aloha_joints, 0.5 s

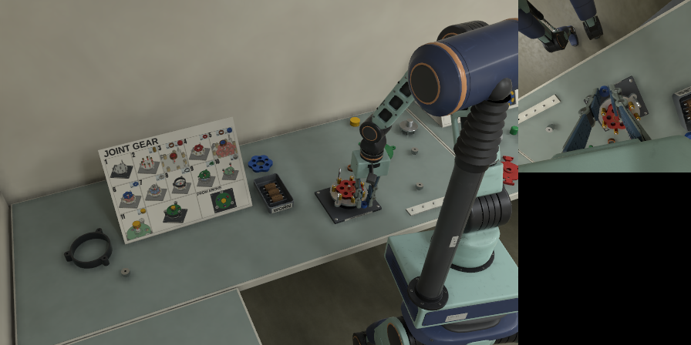R joints -5 24 20 134 -21 25 44, 347 132 101, 1 -1 -100, 3 100 0, 21. Torso joints 395. Base. Camera -697 600 1224, 73 -10 -67, -16 -99 -2
[-0.083, 0.421, 0.353, 2.335, -0.369, 0.428, 0.770, 0.15, 0.395, 0.000, 0.000, 0.000]

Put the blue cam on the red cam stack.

[0.150, 0.502, 0.603, 2.215, -0.547, 0.559, -0.003, 0.07, 0.395, 0.000, 0.000, 0.000]
